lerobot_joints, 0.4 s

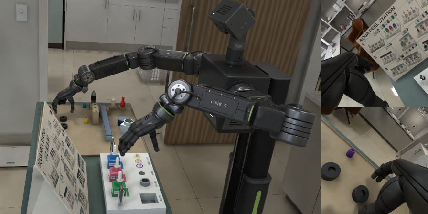R joints 79 55 -98 61 85 -35 12, 645 -431 55, 0 0 -100, 100 -2 0, 58, tips 13 4 105, 20 74 106, 6 74 105, -8 33 55, -18 33 50. L joints -4 104 17 123 85 -64 42, 453 343 290, 0 0 -100, -100 0 0, 81, tips 13 10 103, 18 -89 104, 3 -90 105, -11 -90 102, -24 -88 86. Torso joints 785. Base. Camera 678 1288 836, -25 -88 -39, -97 23 11
{"right_j1.pos": 78.5, "right_j2.pos": 54.6, "right_j3.pos": -97.5, "right_j4.pos": 60.8, "right_j5.pos": 84.9, "right_j6.pos": -35.3, "right_j7.pos": 11.9, "right_grip.pos": 72, "right_thumb_x.pos": 12.8, "right_thumb_y.pos": 3.9, "right_thumb_z.pos": 104.5, "right_index_x.pos": 20.0, "right_index_y.pos": 74.2, "right_index_z.pos": 105.5, "right_middle_x.pos": 5.6, "right_middle_y.pos": 74.3, "right_middle_z.pos": 105.3, "right_ring_x.pos": -8.3, "right_ring_y.pos": 33.5, "right_ring_z.pos": 55.2, "right_little_x.pos": -18.1, "right_little_y.pos": 32.9, "right_little_z.pos": 50.1, "left_j1.pos": -4.1, "left_j2.pos": 103.8, "left_j3.pos": 16.9, "left_j4.pos": 123.5, "left_j5.pos": 84.9, "left_j6.pos": -63.6, "left_j7.pos": 41.6, "left_grip.pos": 100, "left_thumb_x.pos": 12.6, "left_thumb_y.pos": 10.3, "left_thumb_z.pos": 103.3, "left_index_x.pos": 17.7, "left_index_y.pos": -89.0, "left_index_z.pos": 104.3, "left_middle_x.pos": 3.3, "left_middle_y.pos": -89.5, "left_middle_z.pos": 105.3, "left_ring_x.pos": -10.6, "left_ring_y.pos": -90.1, "left_ring_z.pos": 102.1, "left_little_x.pos": -23.7, "left_little_y.pos": -87.9, "left_little_z.pos": 85.7, "t1.pos": 784.9, "forward.pos": 0.0, "left.pos": 0.0, "turn_left.pos": 0.0}

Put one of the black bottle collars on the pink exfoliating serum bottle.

{"right_j1.pos": 78.6, "right_j2.pos": 54.5, "right_j3.pos": -97.6, "right_j4.pos": 61.1, "right_j5.pos": 84.5, "right_j6.pos": -35.3, "right_j7.pos": 12.5, "right_grip.pos": 72, "right_thumb_x.pos": 12.9, "right_thumb_y.pos": 3.3, "right_thumb_z.pos": 104.2, "right_index_x.pos": 20.1, "right_index_y.pos": 73.6, "right_index_z.pos": 105.5, "right_middle_x.pos": 5.5, "right_middle_y.pos": 74.8, "right_middle_z.pos": 105.2, "right_ring_x.pos": -8.4, "right_ring_y.pos": 33.8, "right_ring_z.pos": 54.7, "right_little_x.pos": -17.9, "right_little_y.pos": 32.9, "right_little_z.pos": 50.2, "left_j1.pos": -4.1, "left_j2.pos": 103.8, "left_j3.pos": 17.0, "left_j4.pos": 123.5, "left_j5.pos": 84.9, "left_j6.pos": -63.6, "left_j7.pos": 41.6, "left_grip.pos": 100, "left_thumb_x.pos": 12.6, "left_thumb_y.pos": 10.3, "left_thumb_z.pos": 103.3, "left_index_x.pos": 17.7, "left_index_y.pos": -89.0, "left_index_z.pos": 104.3, "left_middle_x.pos": 3.3, "left_middle_y.pos": -89.5, "left_middle_z.pos": 105.3, "left_ring_x.pos": -10.6, "left_ring_y.pos": -90.1, "left_ring_z.pos": 102.1, "left_little_x.pos": -23.7, "left_little_y.pos": -87.9, "left_little_z.pos": 85.7, "t1.pos": 784.9, "forward.pos": 0.0, "left.pos": -0.1, "turn_left.pos": 0.0}
